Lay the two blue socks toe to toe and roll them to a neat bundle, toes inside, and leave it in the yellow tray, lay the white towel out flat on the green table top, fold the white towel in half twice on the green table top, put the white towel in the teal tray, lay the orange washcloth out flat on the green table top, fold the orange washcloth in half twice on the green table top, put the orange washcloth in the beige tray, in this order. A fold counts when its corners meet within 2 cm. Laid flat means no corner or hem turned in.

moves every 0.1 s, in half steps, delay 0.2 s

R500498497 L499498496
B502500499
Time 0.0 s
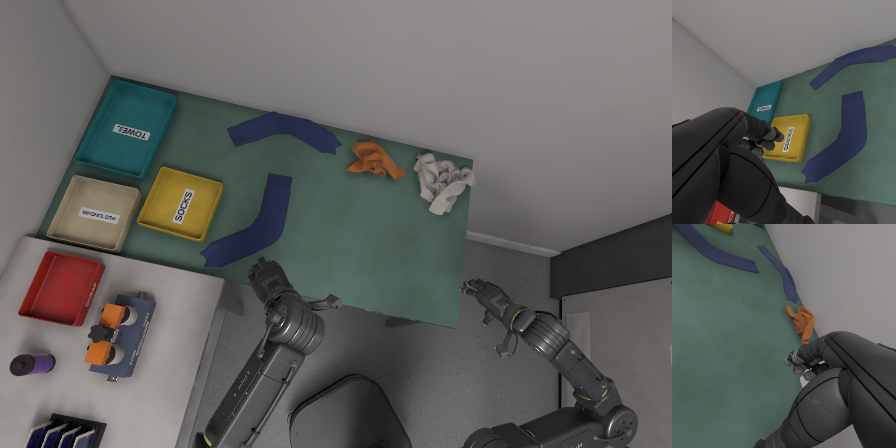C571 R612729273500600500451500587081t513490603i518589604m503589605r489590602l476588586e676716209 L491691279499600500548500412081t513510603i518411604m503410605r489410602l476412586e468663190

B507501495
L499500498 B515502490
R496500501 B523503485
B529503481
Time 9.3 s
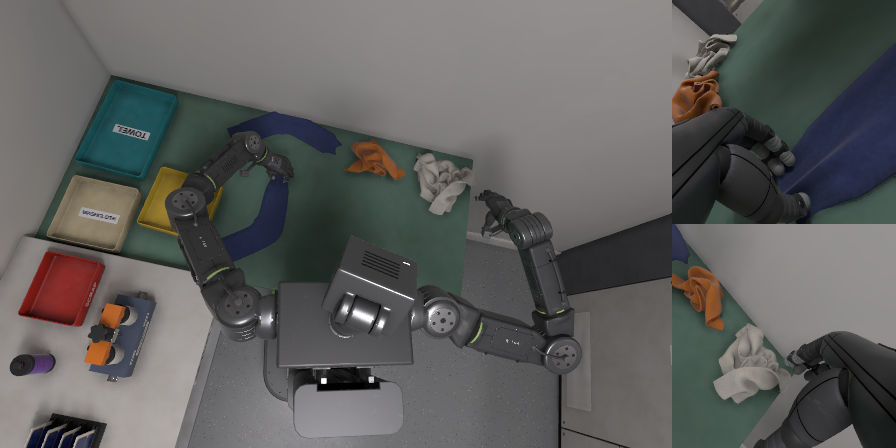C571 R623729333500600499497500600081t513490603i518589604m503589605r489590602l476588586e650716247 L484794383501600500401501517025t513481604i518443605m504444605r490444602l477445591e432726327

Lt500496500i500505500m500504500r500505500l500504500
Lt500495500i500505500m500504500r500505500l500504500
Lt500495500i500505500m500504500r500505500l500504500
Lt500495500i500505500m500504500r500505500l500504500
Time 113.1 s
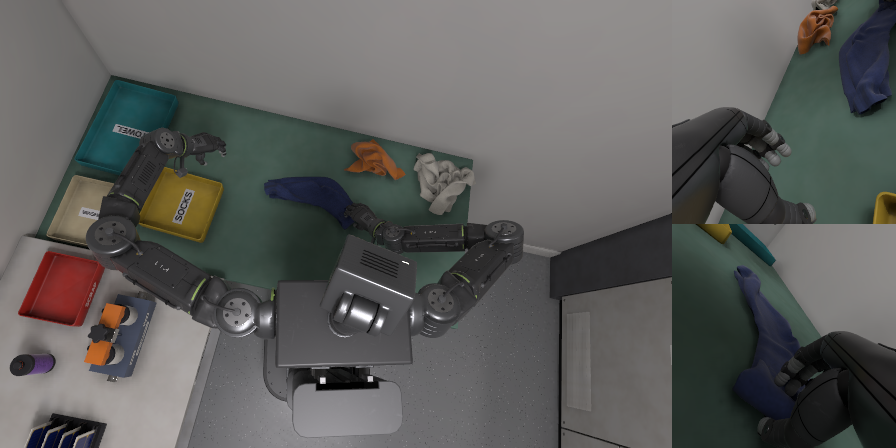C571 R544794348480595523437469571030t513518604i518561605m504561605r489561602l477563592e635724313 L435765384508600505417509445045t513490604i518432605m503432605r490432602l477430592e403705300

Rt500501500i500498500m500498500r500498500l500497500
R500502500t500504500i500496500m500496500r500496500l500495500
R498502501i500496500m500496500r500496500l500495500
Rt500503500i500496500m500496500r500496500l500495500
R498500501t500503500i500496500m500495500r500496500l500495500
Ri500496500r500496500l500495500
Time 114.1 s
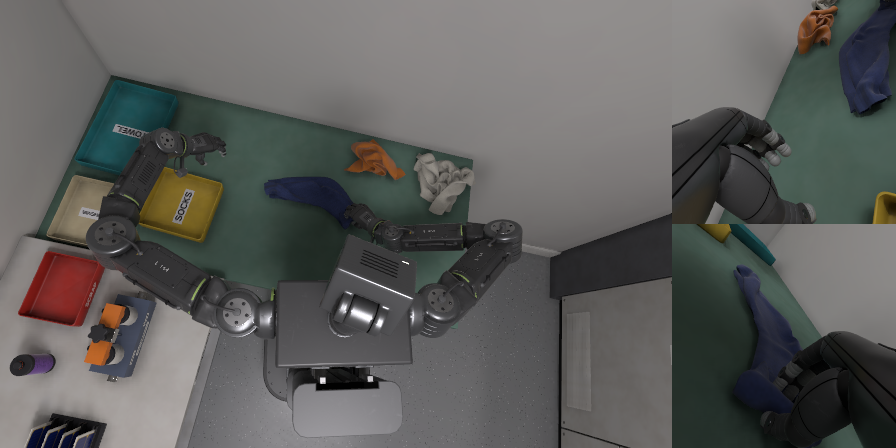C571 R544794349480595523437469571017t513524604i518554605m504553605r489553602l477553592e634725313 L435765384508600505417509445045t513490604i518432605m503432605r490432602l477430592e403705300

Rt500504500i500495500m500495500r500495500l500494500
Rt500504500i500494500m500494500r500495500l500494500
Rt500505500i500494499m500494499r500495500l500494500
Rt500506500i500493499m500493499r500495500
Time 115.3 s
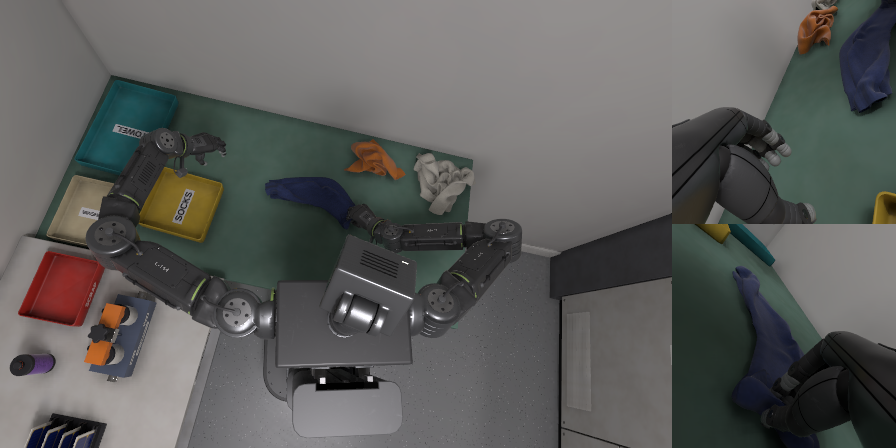C571 R543794349480595523437469571004t513527606i519544606m504543607r489540603l476540592e634725314 L435765384508600505417509445045t513490604i518432605m503432605r490432602l477430592e403705300

R496494501488500489500e483468533
R494486502479500481500t501524492
R492482507472498474500
R492480509468500472500m500491496
R494478511467500471500e446422560
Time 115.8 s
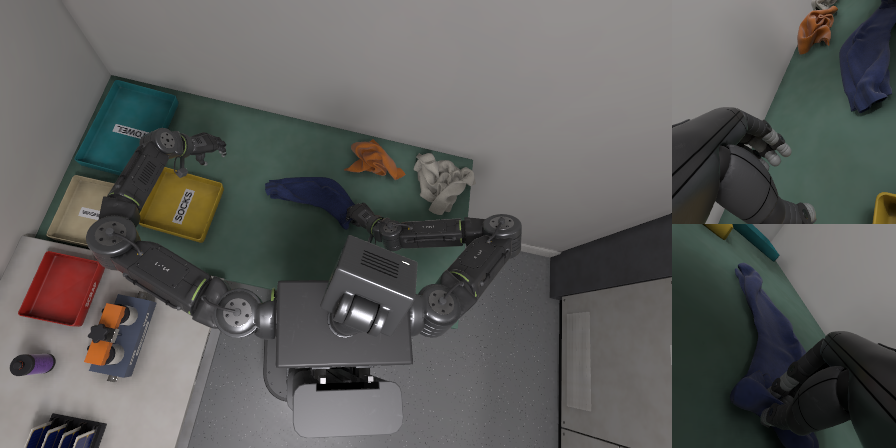C571 R543793349484597519436475573004t513527606i519543606m504543607r489540603l476540592e632721317 L435765384508600505417509445045t513490604i518432605m503432605r490432602l477430592e403705300

R491476511465500469500i497489496e442428555
R489478512467500468500
R488480513467500468500e433440547
R486482515465500469500i499489496
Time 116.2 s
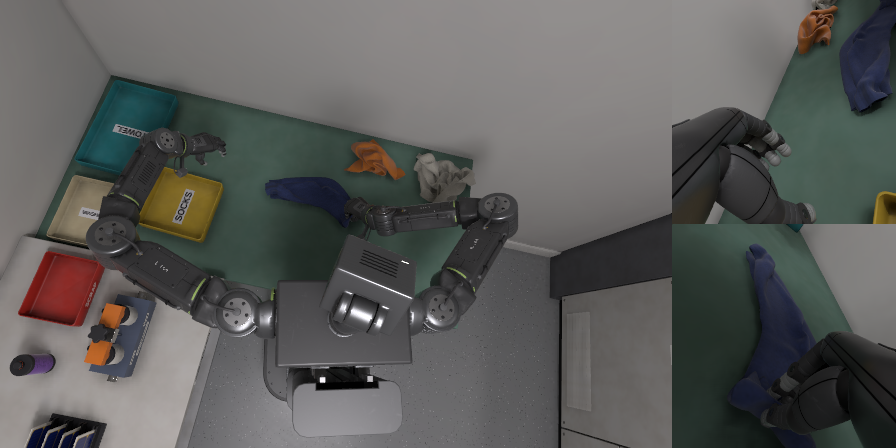C571 R542791351499600501434499575004t513526606i519542606m503542607r489540603l476540592e624710326 L435765384508600505417509445045t513490604i518432605m503432605r490432602l477430592e403705300

R483484514464500468500e420452542
R480484517461500467500
R477486520461500467500
R476488521461500467500
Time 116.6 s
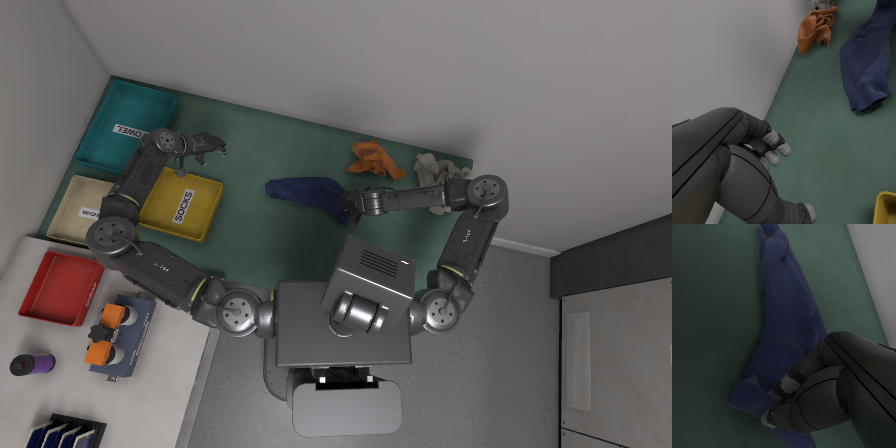C571 R541788353517597482436524572003t512526606i517541605m503542607r489539603l476540592e613701334 L435765384508600505417509445045t513490604i518432605m503432605r490432602l477430592e403705300

R474492522464500468500
R474496522464500468500
R476502521465500469500
R476508521465500472500
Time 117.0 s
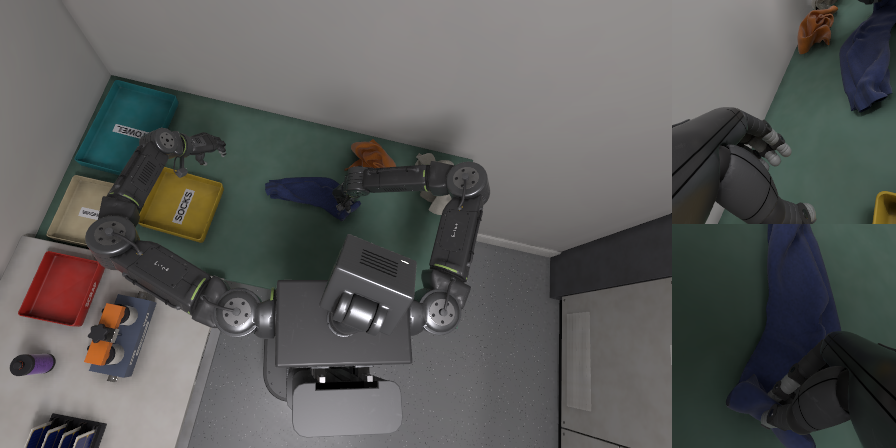C571 R538786356534586463443550565003t512526606i518541605m503542607r489539602l476540592e599697340 L435765384508600505417509445045t513490604i518432605m503432605r490432602l477430592e403705300

R477516522467500473500
R476520524468500472500e392546509
R479522521472500474500
R485514513480500483500
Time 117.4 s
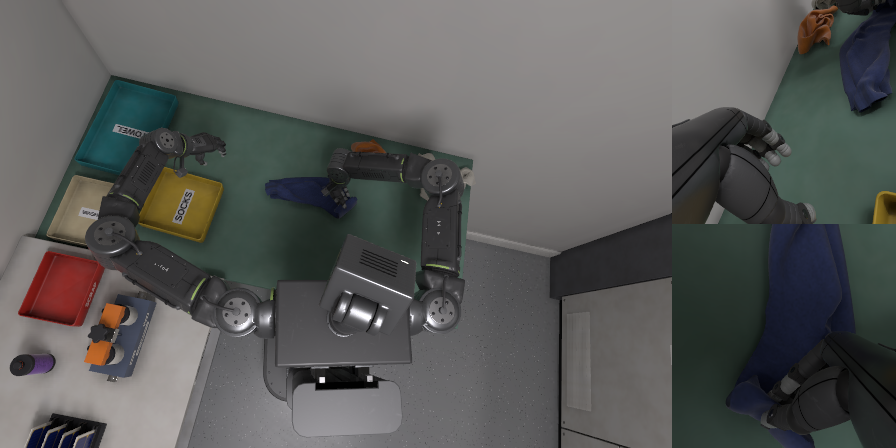C571 R535787359547571447453571553003t512526606i518541605m503541607r489539602l476540592e585702343 L435765384508600505417509445045t513490604i518432605m503432605r490432602l477430592e403705300

hold
hold
hold
R503500497502500499500
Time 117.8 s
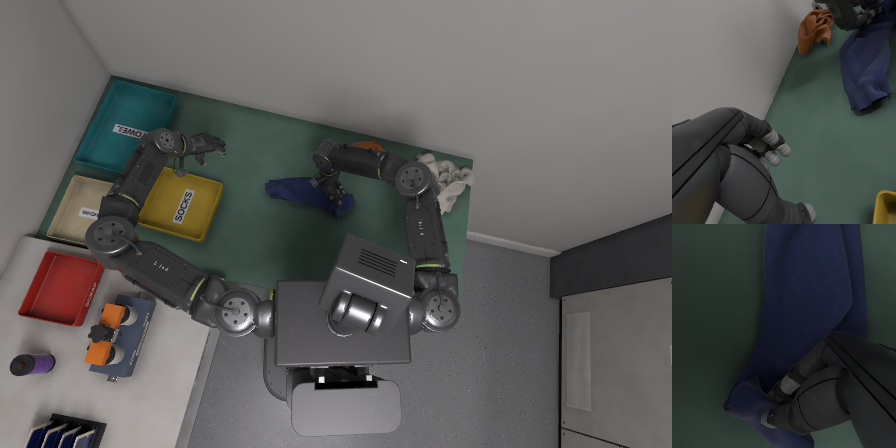C571 R532789362554558438461582543003t512526606i517540605m503541607r489539602l476540592e573708343 L435765384508600505417509445045t513490604i518432605m503432605r490432602l477430592e403705300

hold
hold
R498502501
R495506504
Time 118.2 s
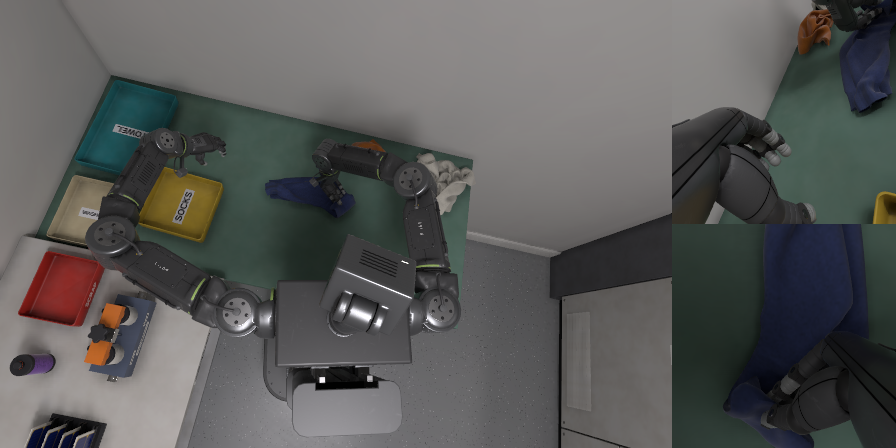C571 R532789362554557438462582543003t512526606i517540605m503541607r489539602l476540592e572708343 L435765384508600505417509445045t513490604i518432605m503432605r490432602l477430592e403705300

R492510509
R492512509
hold
R497504503
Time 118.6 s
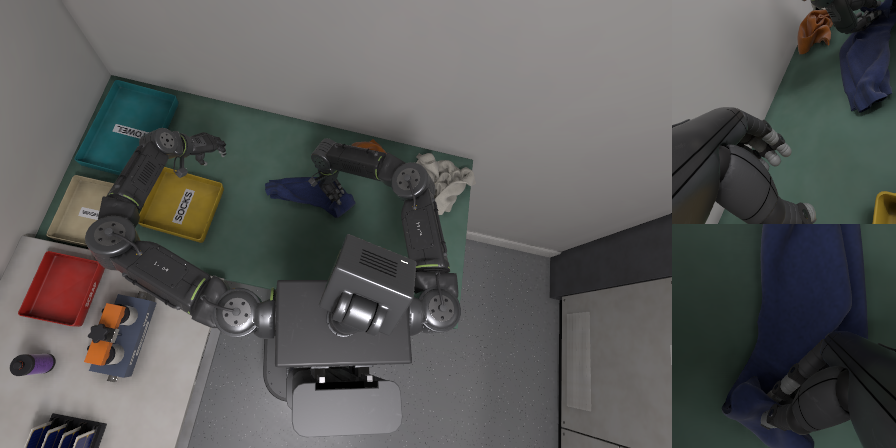C571 R531790363554557438462582543003t512526606i517540605m503541607r489539602l476540592e571710343 L435765384508600505417509445045t513490604i518432605m503432605r490432602l477430592e403705300

hold
R502500499
hold
hold
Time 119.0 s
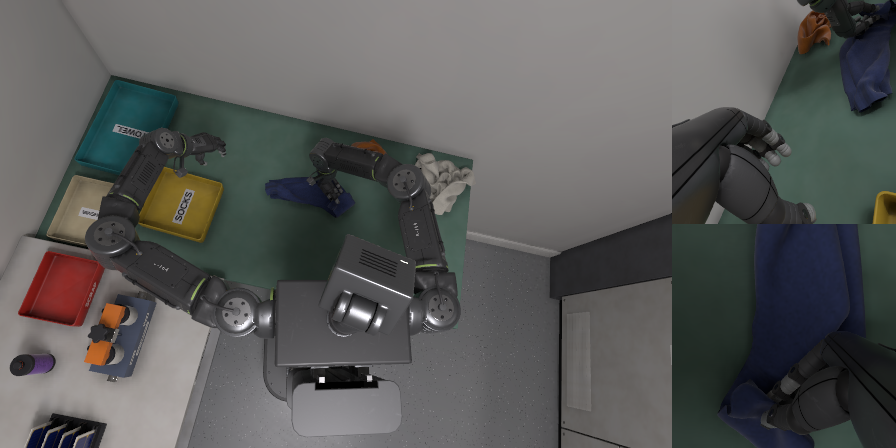C571 R530791364554557439462582543003t512526606i517540605m503541607r489539602l476540592e569711343 L435765384508600505417509445045t513490604i518432605m503432605r490432602l477430592e403705300

hold
R502498499
R500496500t502519494i500496499m500497498r500503500l499504500
R498494501t501508497i500508502m500506499r500506499l499510500
R497492503t501500498i500509500m500512500r500512500l499514501
R492488507505500506500t501498498i500512500m500512499r501509500l502509500
R488482510512500511500i500513499m500508499r501509500l501506499
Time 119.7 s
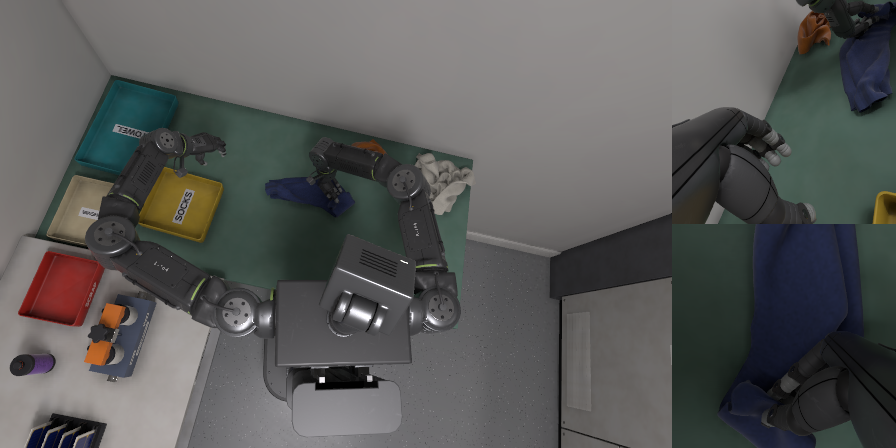C571 R530791364554557439462582543005t512528606i518544606m503545606r489543602l476546592e569711343 L435765384508600505417509445045t513490604i518432605m503432605r490432602l477430592e403705300

R486478515516500515500i500508499m500503499l501504499
R486474515520500517500t500499500i500501500m500499500r500503500
R492468509524498522500i500497500m500499500
R500464500529496528500
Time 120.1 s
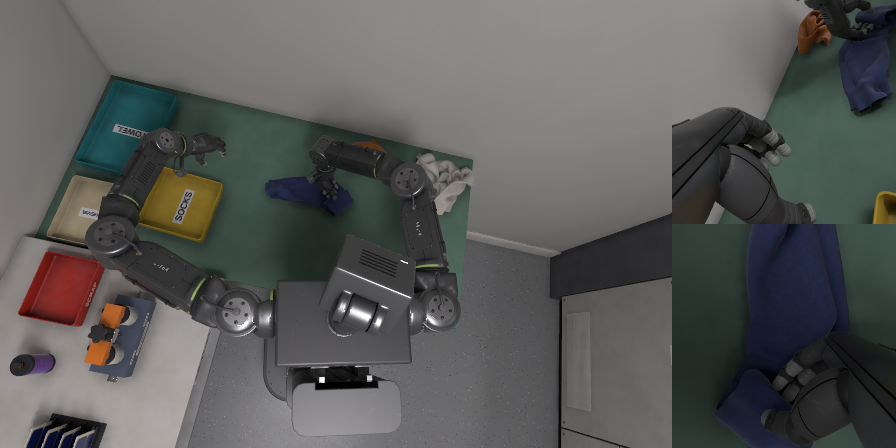C571 R528789367551564442458577547018t513525604i518557605m503555605r490553602l477555592e570709343 L435765384508600505417509445045t513490604i518432605m503432605r490432602l477430592e403705300

R506460492533496532500e588460498
R511460488536496535500
R513462484536496535500
R516468481536494535500
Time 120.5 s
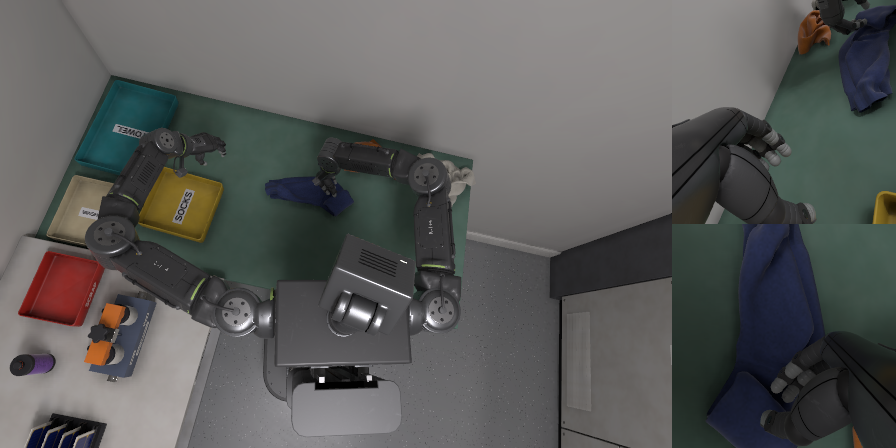C571 R527784368542579455447562558017t513524604i518554605m503554605r490554602l477556592e580702343 L435765384508600505417509445045t513490604i518432605m503432605r490432602l477430592e403705300

R517476480536494535500
R519484479534496537500
R520490475534496537500
R524494469535496538500
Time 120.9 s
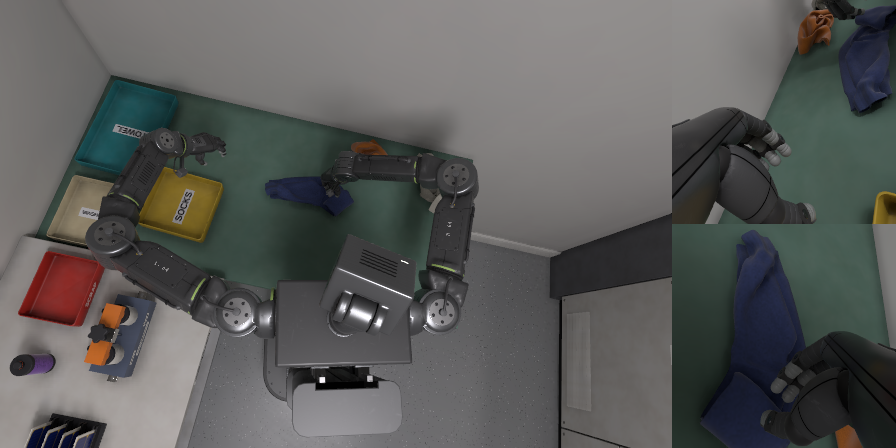C571 R529780366527593474435537567017t513524604i518554605m503554605r490554602l477556592e594696341 L435765384508600505417509445045t513490604i518432605m503432605r490432602l477430592e403705300

R527496467535496538500
R528496465534494539500
R531496465535494538500
R532498464534496537500
